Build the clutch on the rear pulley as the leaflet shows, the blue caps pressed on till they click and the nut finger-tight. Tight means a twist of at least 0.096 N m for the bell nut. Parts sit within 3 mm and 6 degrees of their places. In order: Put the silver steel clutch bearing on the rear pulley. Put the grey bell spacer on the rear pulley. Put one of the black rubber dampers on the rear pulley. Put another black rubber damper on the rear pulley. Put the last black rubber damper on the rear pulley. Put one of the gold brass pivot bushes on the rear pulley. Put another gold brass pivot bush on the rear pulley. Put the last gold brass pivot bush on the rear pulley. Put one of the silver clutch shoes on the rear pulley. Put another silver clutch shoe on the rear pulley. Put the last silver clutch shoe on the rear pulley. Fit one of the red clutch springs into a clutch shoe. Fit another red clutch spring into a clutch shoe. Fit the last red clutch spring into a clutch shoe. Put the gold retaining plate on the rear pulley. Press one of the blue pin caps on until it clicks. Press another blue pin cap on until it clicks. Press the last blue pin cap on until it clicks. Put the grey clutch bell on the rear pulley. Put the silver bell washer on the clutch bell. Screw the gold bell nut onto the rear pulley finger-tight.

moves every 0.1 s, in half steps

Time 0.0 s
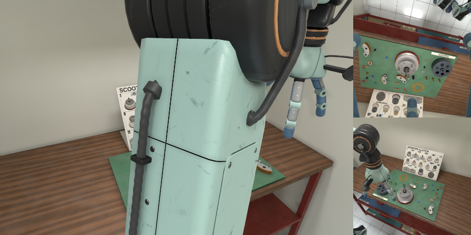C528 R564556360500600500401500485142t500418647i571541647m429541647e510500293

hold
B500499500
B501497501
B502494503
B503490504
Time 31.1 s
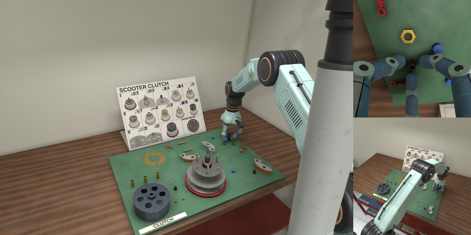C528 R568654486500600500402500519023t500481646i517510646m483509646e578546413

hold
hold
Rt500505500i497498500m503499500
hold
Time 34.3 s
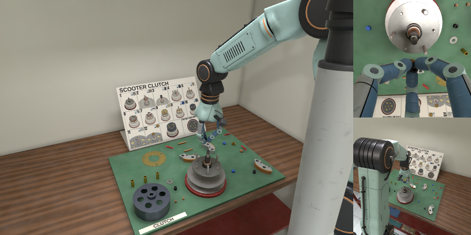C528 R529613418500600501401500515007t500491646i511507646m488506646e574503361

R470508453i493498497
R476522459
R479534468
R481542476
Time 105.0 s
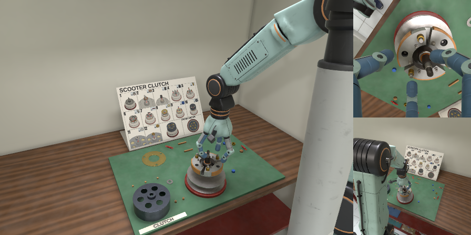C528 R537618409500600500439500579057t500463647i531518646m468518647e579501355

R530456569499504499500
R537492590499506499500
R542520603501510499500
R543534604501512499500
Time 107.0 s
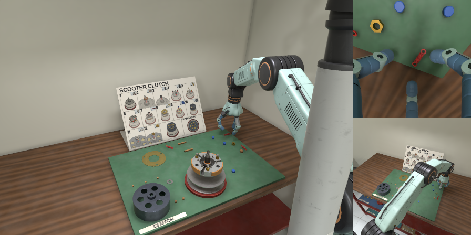C528 R571647495500600500466500594057t500463647i531518646m468518647e580550416

hold
hold
Rt500498500i502501501m498501500
Rt500487503i512506504m489507503
Rt500473504i526515504m475515503
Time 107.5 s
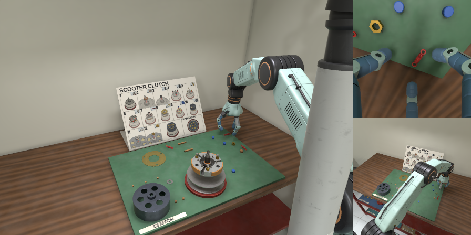C528 R571647495500600500466500594071t500456649i538522649m463522649e580550415

Rt500460500i533519500m467519500
Rt500470498i528517497m471517497
Rt500480496i517510496
Rt500492497
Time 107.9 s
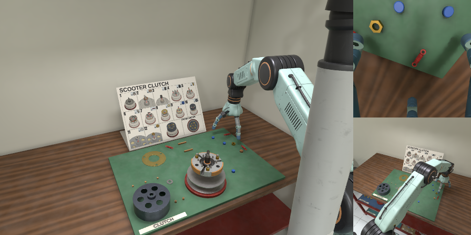C528 R571647495500600500466500594142t500419648i569540648m430540647e580550415

Rt500496498
Rt500499499
R500502500t500513500i490494500m510494500
R501506499
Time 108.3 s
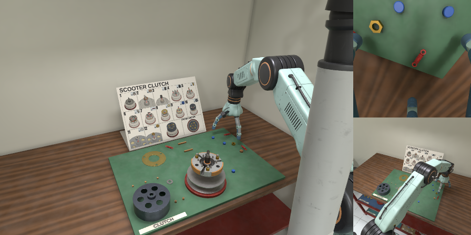C528 R571648495500600500466500594135t500424647i565538648m435538648e580550416

R501508499t500512500i491495499
R500508500t500507500i492495499m508495499
R500506500t500506499i491495499m508495499
R500506500t500505500i490494500m509495500
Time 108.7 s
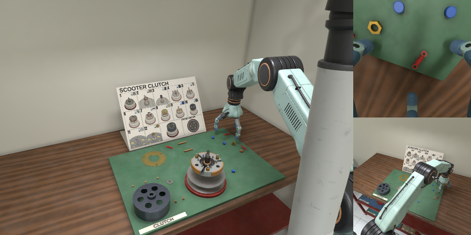C528 R571649495500600500466500594110t500435647i554531646m446531647e580551416

R500506500t500505500i490494500m510494500
R499508501t500507500i489494500m510494500
R500508500t500508500i490494500m510494500
R500508500t500508500i490494497m510494499
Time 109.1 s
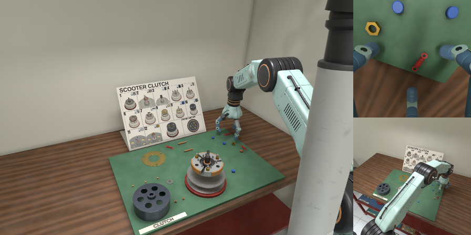C528 R571651495500600500466500594087t500443647i542524646m457525647e580551416

R500508500t500508500i490494493m510494495
R500514500500498500500t500508500i491495491m510494491
R500520500t500508500i495497494m505497494
R500528500t500512494i498499497m503498495
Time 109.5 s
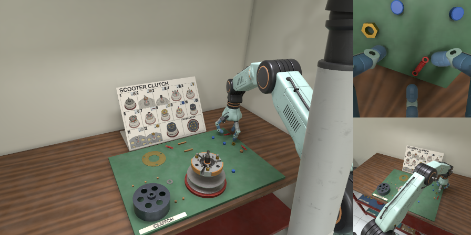C528 R571654495500600500466500594065t500452647i532518638m468519640e580553417

R500526500t500512491
R500516500t500504498i497498498m504498497
R500510500t500505503i493496497m508496497
R499508501t500508502i488493495m512493495
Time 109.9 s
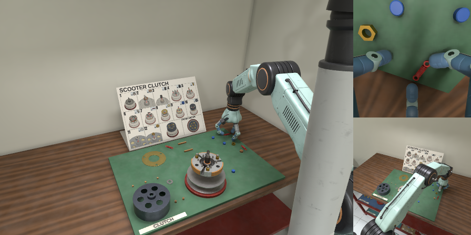C528 R571656494500600499465501594051t500461643i527516636m473516636e580555418

Rt500511499i489493495m511493495
Rt500499498i506503502m494503502
Rt500501494i510506504m490506504
Rt500502493
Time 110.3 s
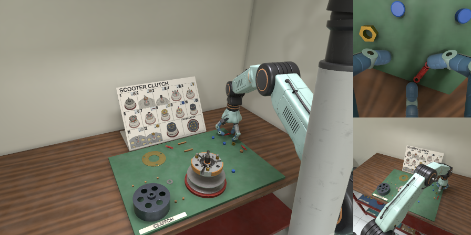C528 R571657494500600499465501594054t500461639i529516636m472516636e580555418

Rt500505493
R496502501503502500500
R494502500503504500500t500503498i499500498m500500498
R496504501t500501501m501500498
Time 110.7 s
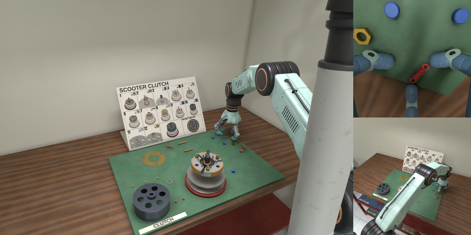C528 R570658495500600501467500594052t500466634i530517636m470517636e580555418

R499506501t500502501i499500500m501500500
R500506500t500503500i496498499m504498499
Rt500504499i495497499m505498499
hold
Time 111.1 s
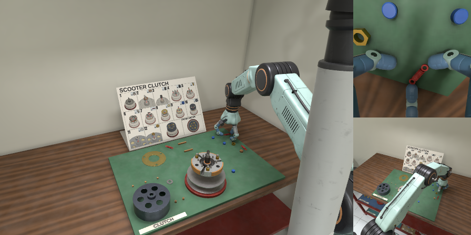C528 R570658495500600501467499594046t500469634i527515634m473515634e579555418

R500504500497500500500t500502499i496498499m504498499
Rt500502498i497498497m504498497
Rt500499500i501501498m500500498
Rt500499500m499501499
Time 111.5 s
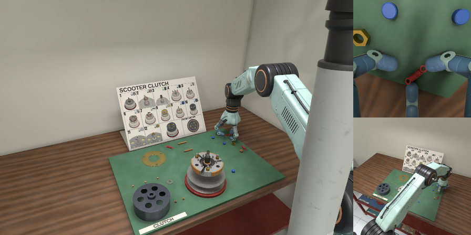C528 R570659495500600500467500594041t500470633i524514632m475514632e579556418

Rt500501500i501501500m499500500
R501500501
Rm501500500
Rt500504499i497498499m504498499
Rt500501500i500500501m501500500
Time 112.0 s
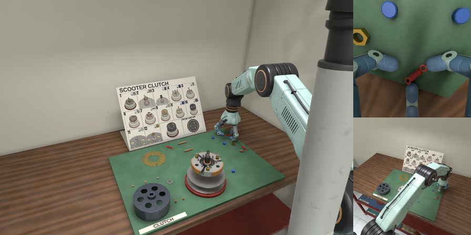C528 R570659495500600500467500594040t500472632i525514632m476514632e580557418

Rt500503499i497498499m503498499
Rt500499500i500500501m500500501
Rt500502499i497498499m503498499
Rt500499500i499500500m500500501
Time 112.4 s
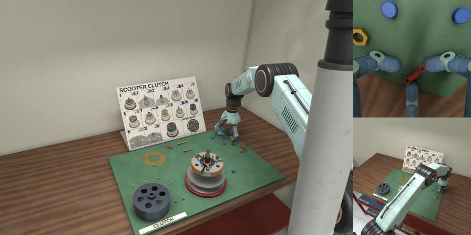C528 R570659495500600500467500594036t500474632i523513632m477513632e580556418

Rt500502500i496498499m503498499
Rt500500501i500500501m499501501
hold
hold
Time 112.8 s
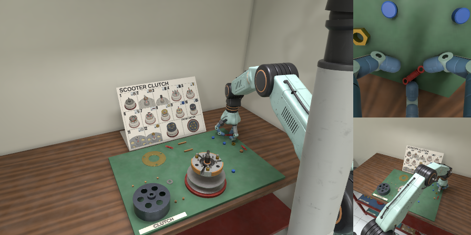C528 R570659495500600500467500594035t500475632i522513632m478513632e580556418

R500498500t500492502i510505505m491505505
R497494500t500494502i506503500m495503500
R497494500t500491506i512507508m489506508
R500496500t500493507
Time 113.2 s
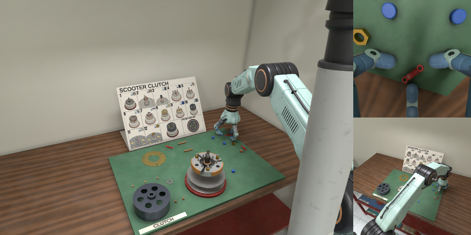C528 R570658495500600500467500594052t500466637i530517637m471517637e579556418

R500496500i505503506m494503506
R500496500t500496503i504502503
R500480497t500495502i503502502m496502502
R500460497t500498500i500500498m500500498
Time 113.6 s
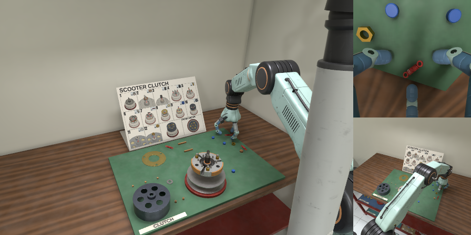C528 R570654495500600500467500594063t500460642i534520641m466520641e580554417

R503450497t500501497i497499496m502499496
R504456499t500504495m503498496
Rt500503497
R499504501
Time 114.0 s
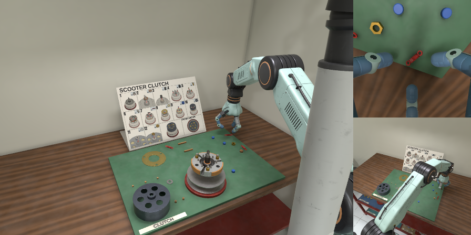C528 R570647494500600500467500594056t500463637i531518637m469518637e580549415

Rt500501500
Rt500500501
Rt500501500
hold
Rt500503497i496497495m505498495
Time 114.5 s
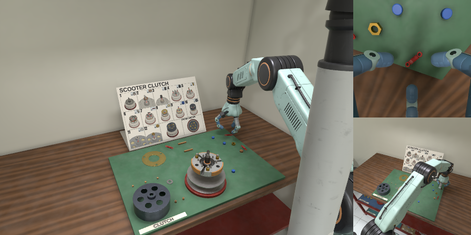C528 R570648494500600500467500594055t500464638i531518637m469518637e580550416

Rt500505495
Ri496497496m504498496
Ri496498499m504498499
Ri495497500m504497500
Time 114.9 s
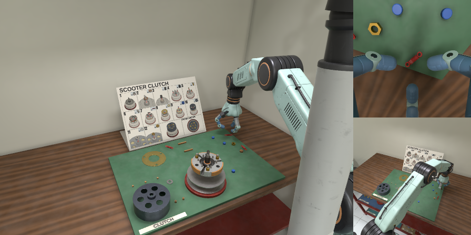C528 R570648494500600500467500594044t500469633i526515633m475515632e580550416

Rt500501500m504497500
Rt500502500i496497500m504497500
Rt500503500i495497500m504498500
Rm504498500
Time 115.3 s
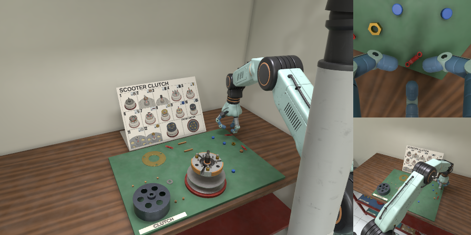C528 R570648494500600500467500594034t500471633i520511633m479512632e580550416

Rt500506500i495498500m504498500
Ri495498500m504498500
Rt500505500i495498500m504498500
Rt500504500i495497500m504498500
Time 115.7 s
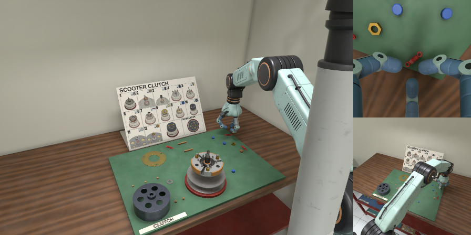C528 R570648494500600500467500594024t500477633i515509633m483510633e580550416

Rt500504500i496497500m504497500
Rt500505500i496497500m504497500
Rt500505500i495497500m504497500
Rt500505500i495497500m504498500
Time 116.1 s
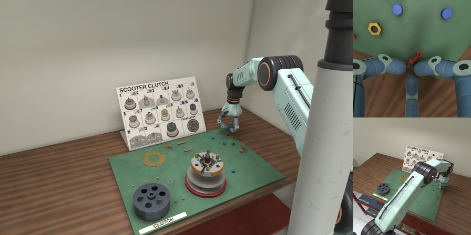C528 R570648494500600500467500594012t500483633i510506633m488506633e580550416

Rt500505500i495497500m505498500
Rt500505500i495497500m505498500
Rt500505500m504497500
Rt500505500m505497500
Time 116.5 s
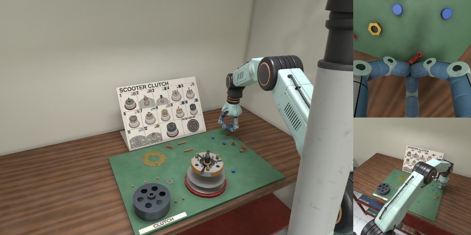C528 R570648494500600500467500594001t500489633i506503634m492504633e580550416

Rt500505500i498499499
R500504500500502500500t500506500
R503516500500516500500t500502499i496499498m503499498
R504528501500530500500t500504497i493497495m507496495
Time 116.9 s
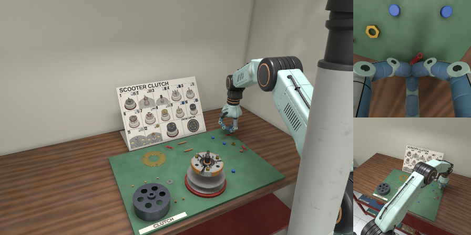C528 R570650494500600500475500597000t500492634i506503635m493504635e580551416

R506532503500534500500t500506494i490494492m510494492
R506528503500532500500t500508494i488494490m512493490
R503524503500520500500
R500518503
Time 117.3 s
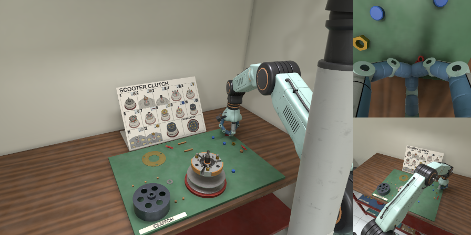C528 R571656495500600499494501600000t500493633i506502633m494503633e580555418

R500514500
R500510500
R499508501m511494492
R499508504
